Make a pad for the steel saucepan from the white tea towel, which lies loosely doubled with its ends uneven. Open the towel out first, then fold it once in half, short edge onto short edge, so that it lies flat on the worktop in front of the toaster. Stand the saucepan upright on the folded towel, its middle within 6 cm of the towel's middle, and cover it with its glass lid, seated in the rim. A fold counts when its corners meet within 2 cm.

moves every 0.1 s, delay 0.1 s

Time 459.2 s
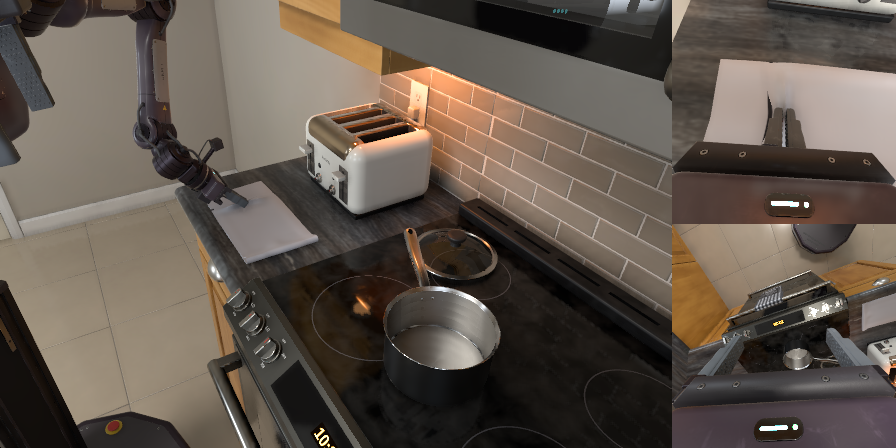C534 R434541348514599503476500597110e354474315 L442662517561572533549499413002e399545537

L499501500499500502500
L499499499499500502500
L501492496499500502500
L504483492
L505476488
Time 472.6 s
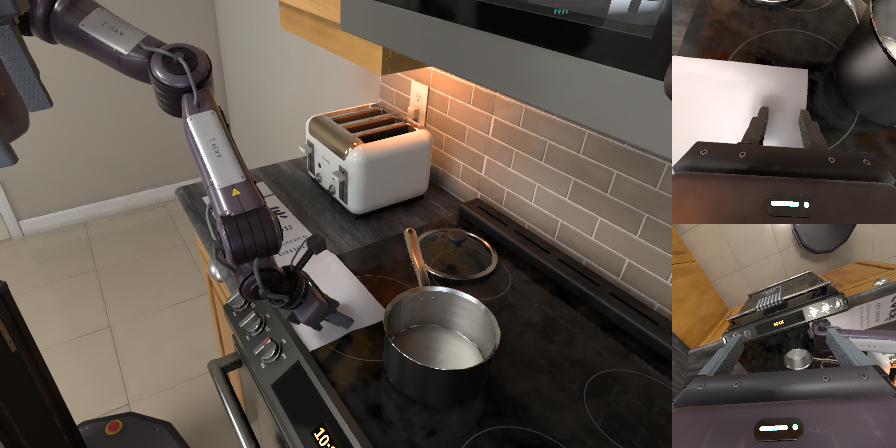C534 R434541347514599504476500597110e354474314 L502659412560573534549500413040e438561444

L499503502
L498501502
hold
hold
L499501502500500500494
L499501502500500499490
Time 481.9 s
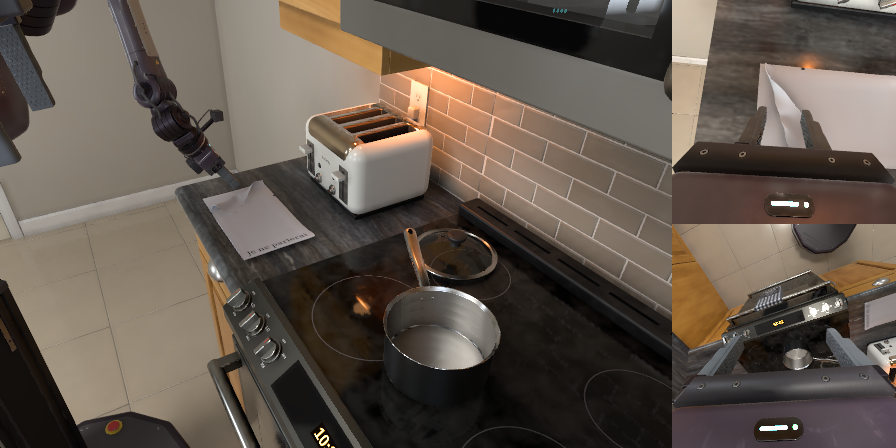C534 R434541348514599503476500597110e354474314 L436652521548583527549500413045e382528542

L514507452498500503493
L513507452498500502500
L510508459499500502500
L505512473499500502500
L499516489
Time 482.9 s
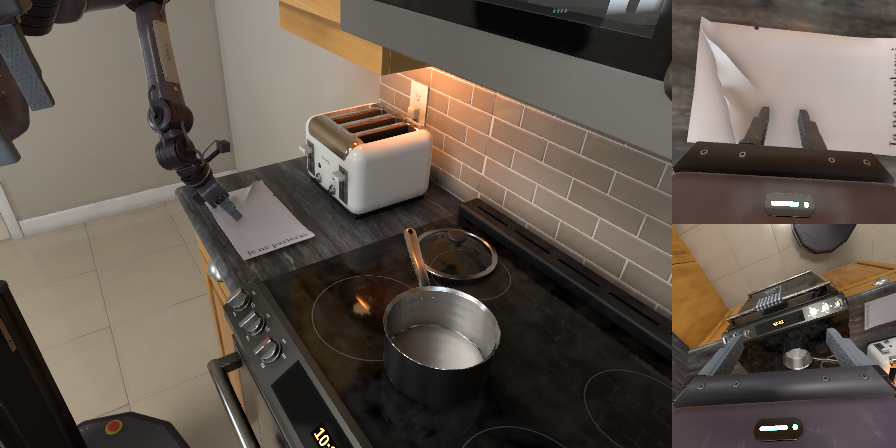C534 R434541348514599503476500597110e354474314 L436662506544586524549499413038e395538539

L484499521
L483499521
L483499522
L483499522
L484499521
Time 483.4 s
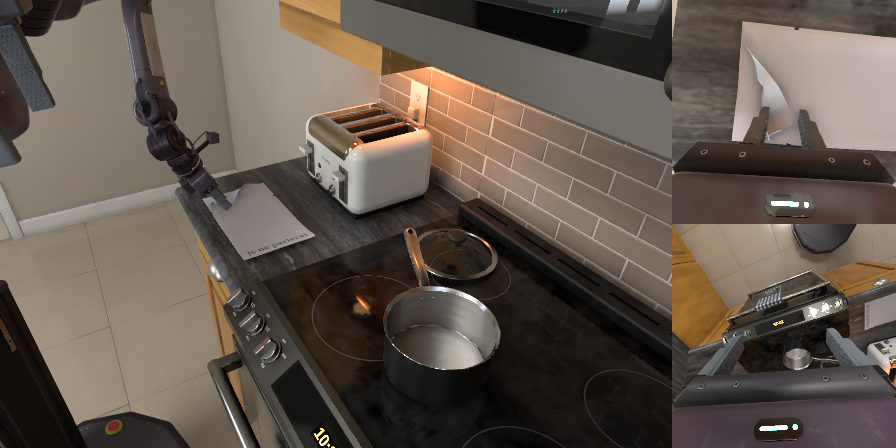C534 R434542348514599503476500597110e354474314 L428662518544587524549499413038e389533541

L485498521
L489494520
L501485513
L513477506
L517476502
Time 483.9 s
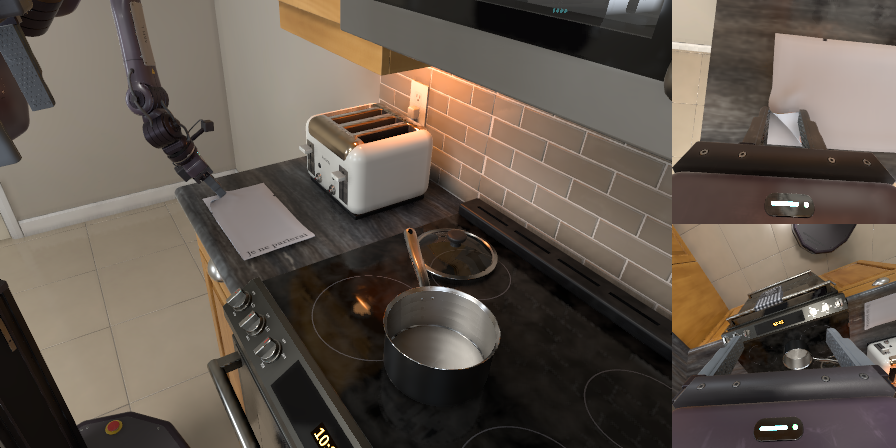C534 R434541348514599503476500597110e354474314 L427656527544586524549499413038e382526542

L514479501
L508487500
hold
hold
hold
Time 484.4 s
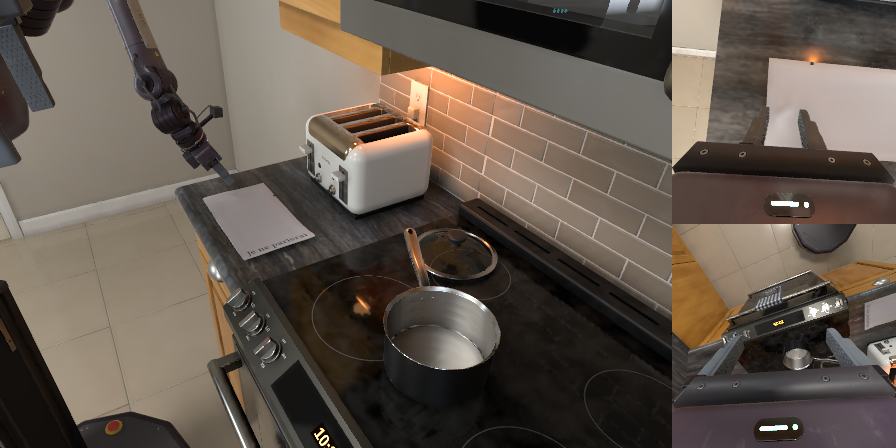C534 R434542348514599503476500597110e354474314 L431650527544586524549499413038e378522542

hold
hold
L499500499
hold
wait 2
L507494488500505500500
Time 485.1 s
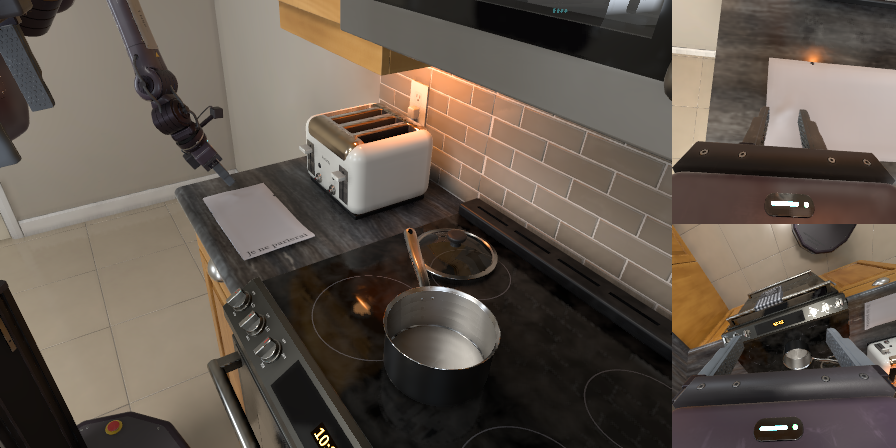C534 R434542348514599503476500597110e354474314 L431651527544586524549499413038e378522542

L515488475500511499500
L521483465501515499500
L524481459501518499500
L526480456500519498500
L526480456500519498500
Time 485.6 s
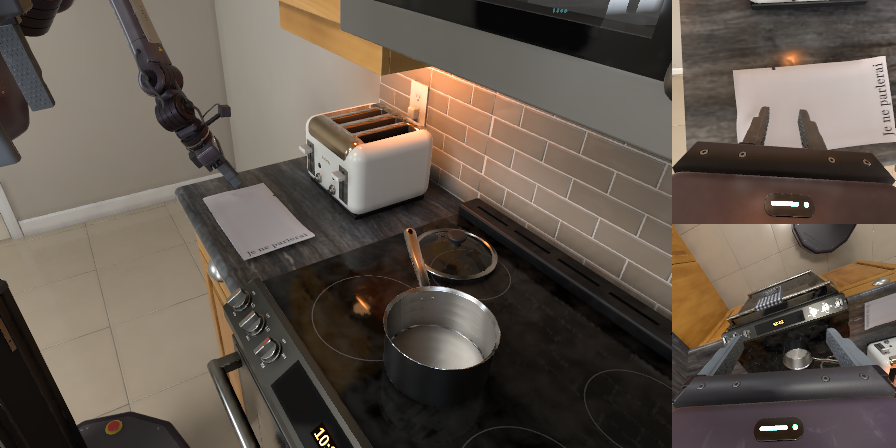C534 R434542348514599503476500597110e354474314 L442643511550586513526500403038e379523542

L525480457500518499500
L525480456500518499500
L524480456500517499500
L523480455501517500500
L523480455501517500500
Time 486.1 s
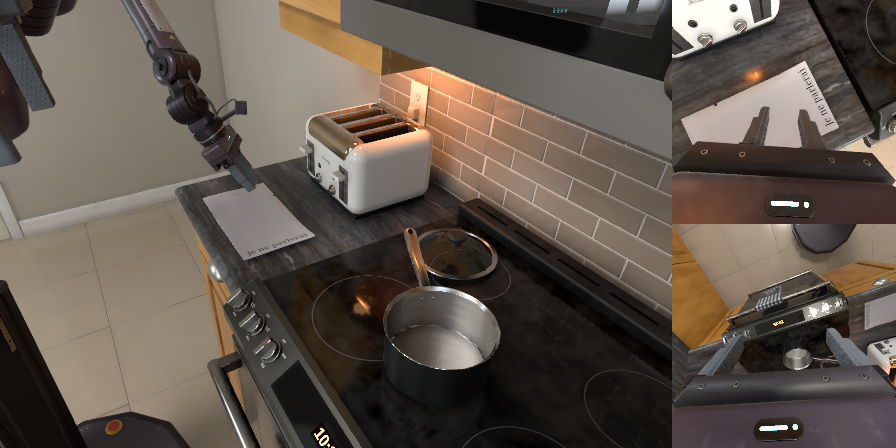C534 R434541348514599503476500597110e354474314 L456633487553585495492500400038e385528542

L523480455500516500500
L522481456500516500500
L521480456501515500503
L521480455501515500500
L521480455501514501505
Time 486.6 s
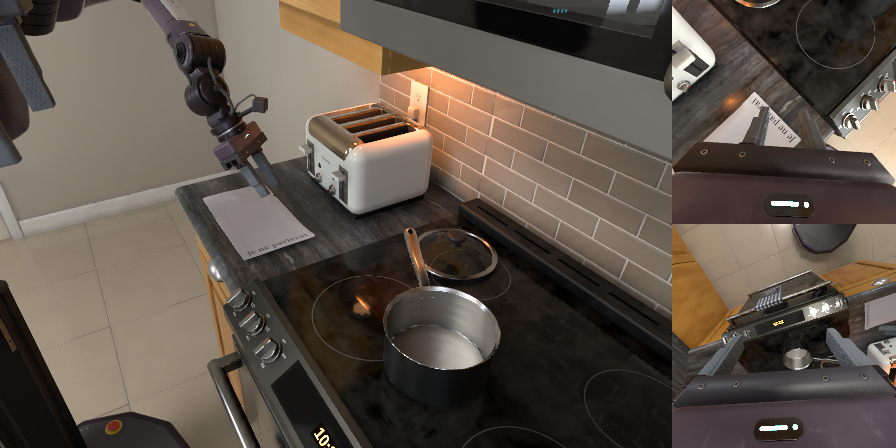C534 R434541348514599503476500597110e354474314 L469622463549585481462501408038e401537537

L520480455501514501500
L520480455501514501500e540510476
L519481455501514501500
L520480455501513501500
L519480455501513501500
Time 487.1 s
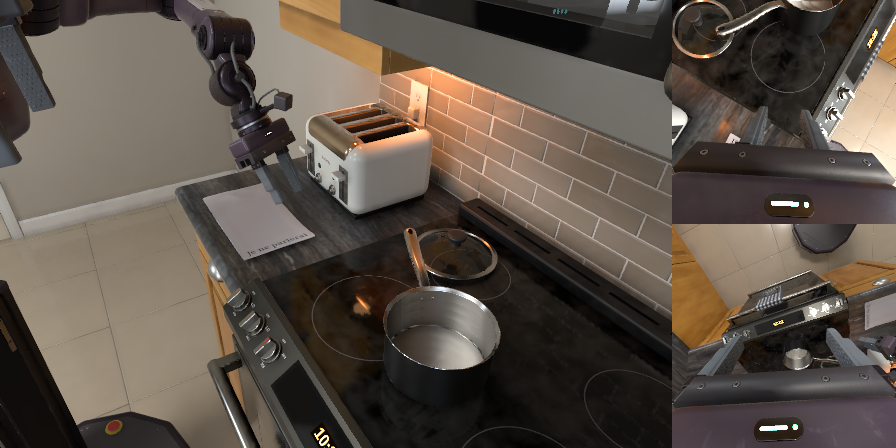C534 R434542348514599503476500597110e354475315 L481612438541586470439502421043e422543524

L519479455501514501503
L519480456501514501500
L519480456501514501504
L519480456501513501500
L519480456501513501505
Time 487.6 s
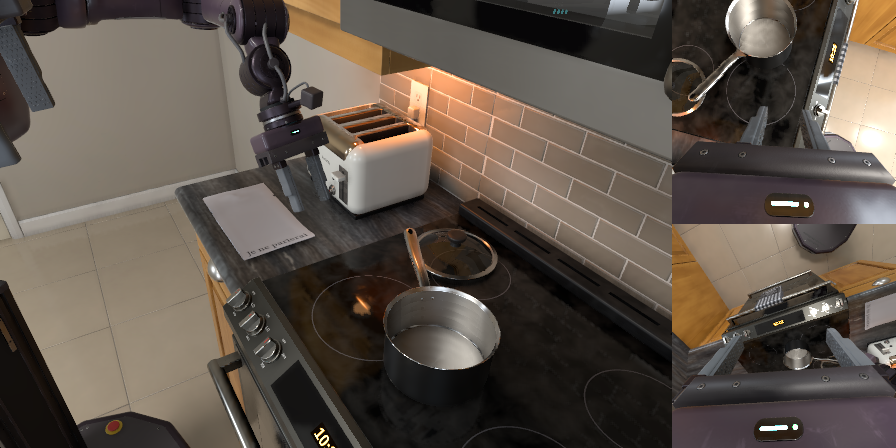C534 R434542348514599503476500597110e354474314 L492602414529588463420501440047e438541503

L519481457501514500500
L519480457501514500500
L518480458501513501500
L517481459501513501500
L514484466501511500500
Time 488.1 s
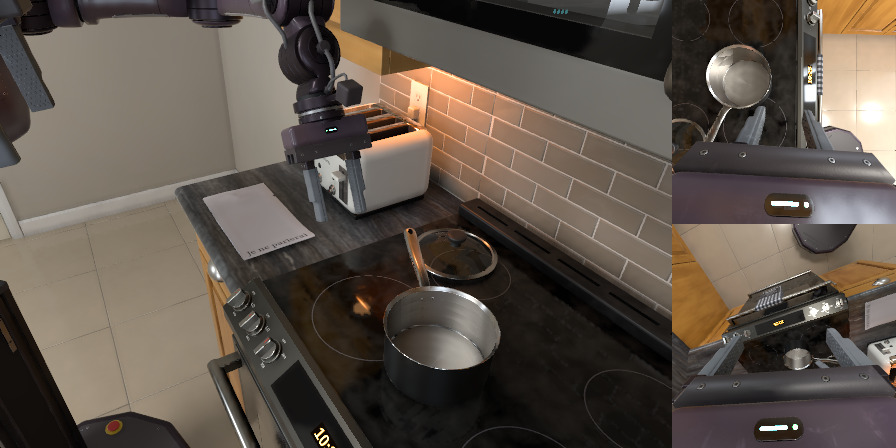C534 R434542348514599503476500597110e354475314 L504591390517589458407500463049e447533474

L511487474501508500500
L506492488
L501496498
hold
hold
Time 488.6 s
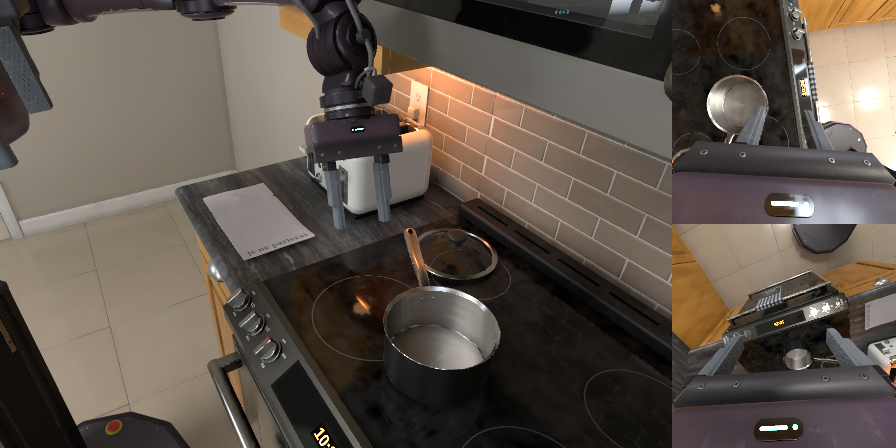C534 R434542347514599504476500597110e354475314 L508587380512590458404500472049e447529462

hold
hold
L498500501
L498501502
hold
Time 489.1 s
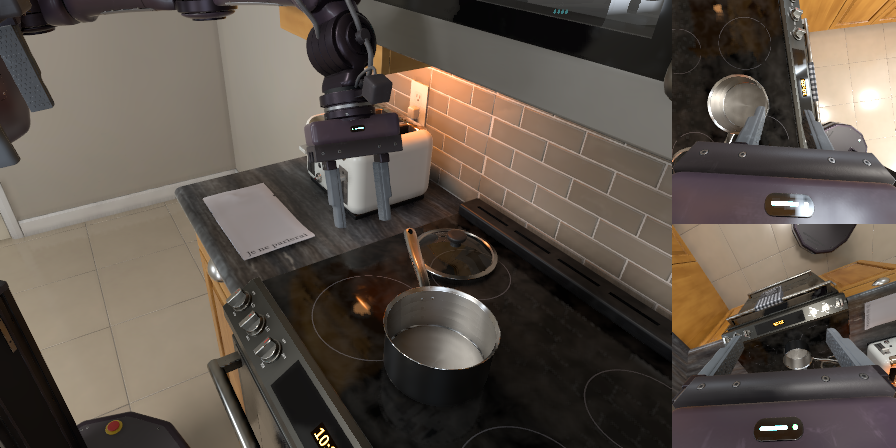C534 R434542347514599504476500597110e354475314 L508587380512590458404500472049e447529463

hold
hold
R499501501 L498500501
R499505501e504505502 L498505501e500503496
R498511501e503512502 L498511501e500510496
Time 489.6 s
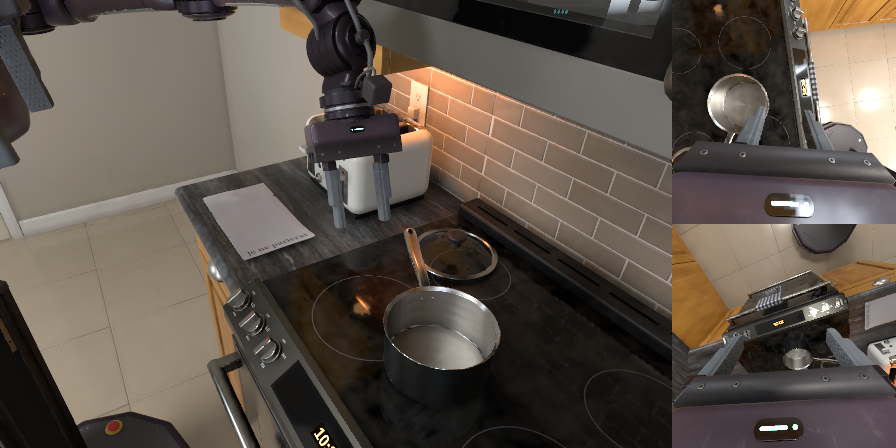C534 R434542347514599504476500597110e354475314 L508588381512590458404500472049e447530463

R498517501e503518502 L498517501e500517496
R499522501e504521501 L499521501e500521496
R499526501e505523499 L499526501e500524496
R499523501e505522500 L498524501e500523496
R499521501e504521501 L498522501e500522496
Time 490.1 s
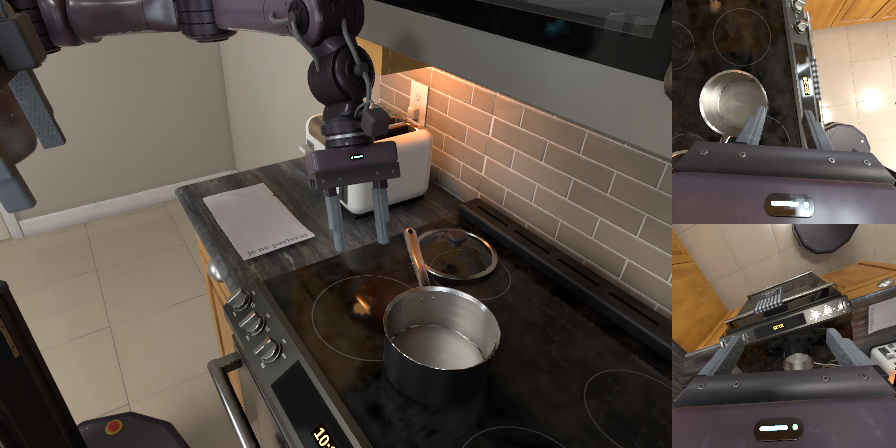C534 R434554347514599504475500597110e354487314 L508600381512590458404500472049e447541463

R499520501e504520501 L498519501e500521496
R498519501e504519501 L498518502e500520496
R498517501e503518502 L498517502e500519496
R499518501e503519502 L498518501e500519495
R499519501e504520502 L498519501e500520495
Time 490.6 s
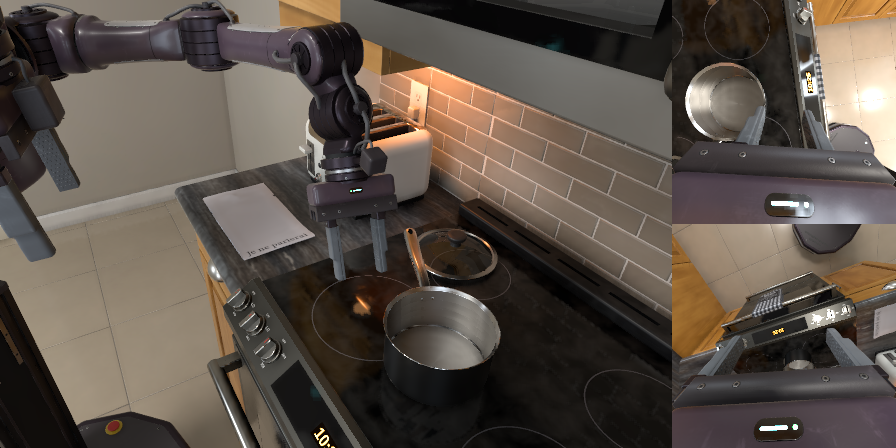C534 R434565347514599504476500597110e354498314 L508611381512590458404500472049e447552463

R499519501e504520502 L499519501e500520495
R499520501e504520501 L499520501e500521496
R499518501e504520501 L498519501e500520496
R498518501e503520501 L498519501e500520496
R498519501e503520502 L498518501e500520496
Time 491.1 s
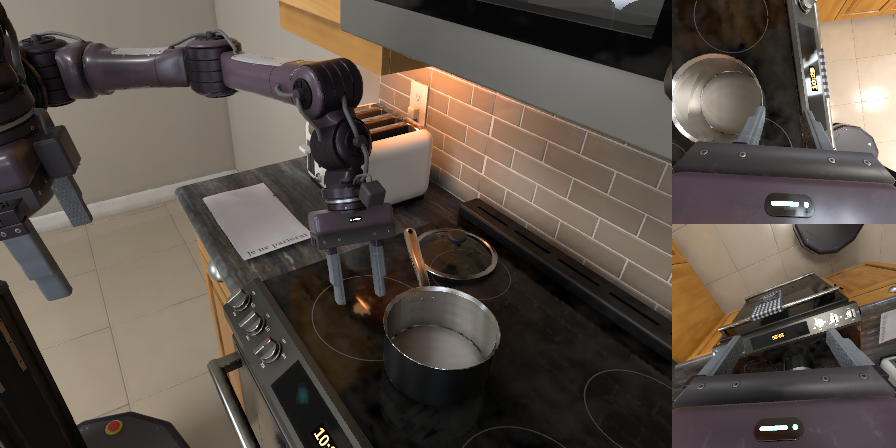C534 R434576347514599504476500597110e354509314 L508622381512590458404500472049e447563463

R499518501e503519503 L498517501e500519495
R499514501e503518504 L498513501e499517495
R499508501e503512503 L499508501e500511495
hold
hold
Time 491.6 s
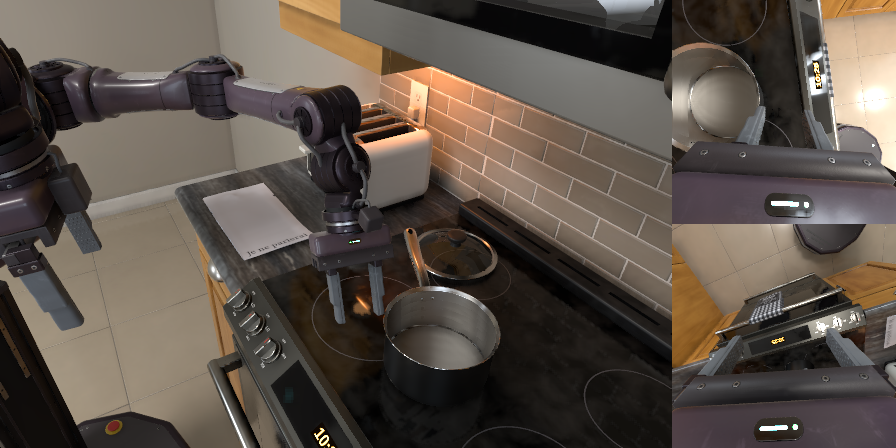C534 R434583347514599504476500597110e354516315 L508629381513590458404500472049e447570463

hold
hold
hold
L510508502
L520516503500501500500
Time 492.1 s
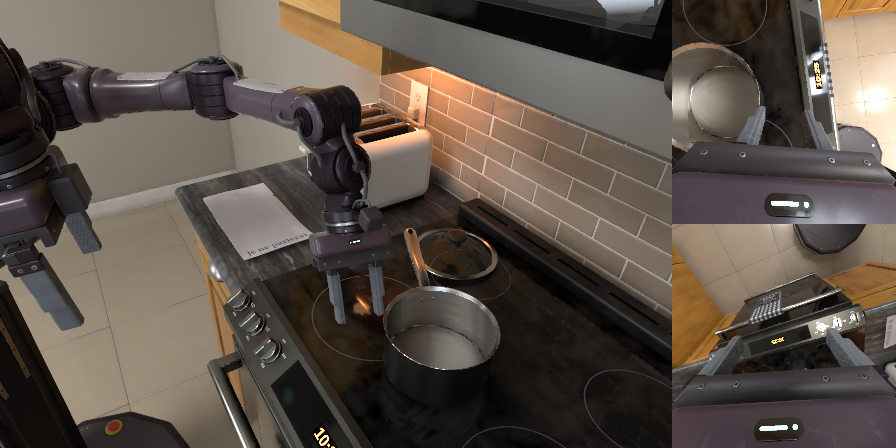C534 R434583348514599504476500597110e354516315 L510630381512590458404500472049e447570461

R499500500 L522521502
L519524500500500500500e490506453
L515524497e485509447
L510524491e484515457
L504525488e489520473
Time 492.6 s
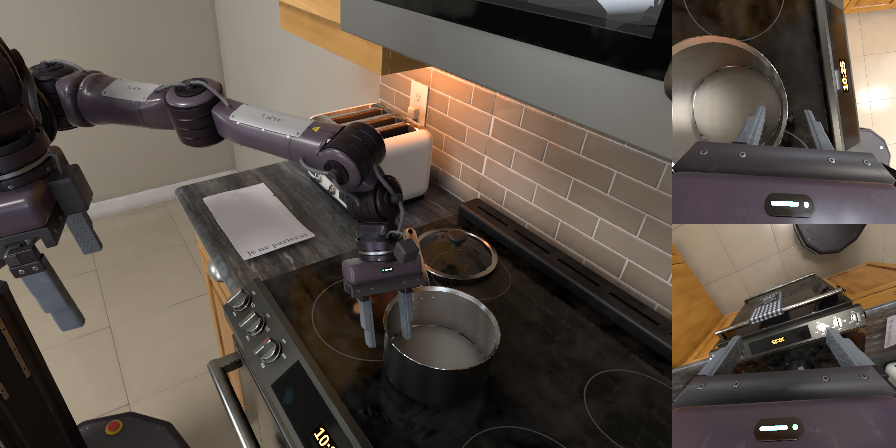C534 R434583347514599504476500597110e354516314 L521644379511590458404499473049e441574438

L500526489
L500520493
L498511498
hold
L497500503499500499500
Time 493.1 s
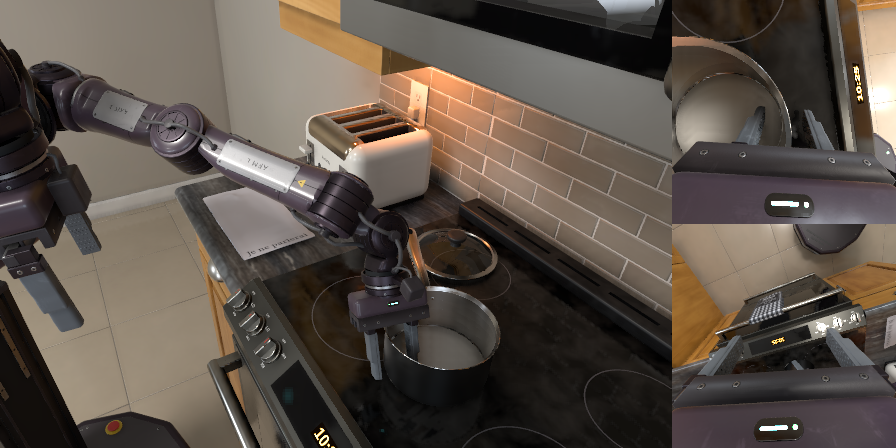C534 R434583347514599504476500597110e354516314 L522652375512590458404500473049e439581434

L496499503499500499460
L496499503500500500460
L497499502500500500460
L497499502500500500460
L497499503500499500470
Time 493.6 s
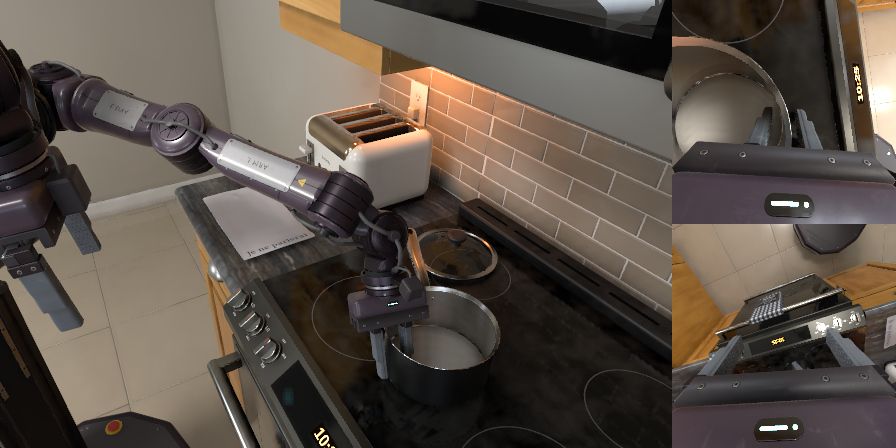C534 R434583347514599504476500597110e354516314 L522653375512590458404500473016e439581434

hold
hold
hold
hold
L492502502499501503500
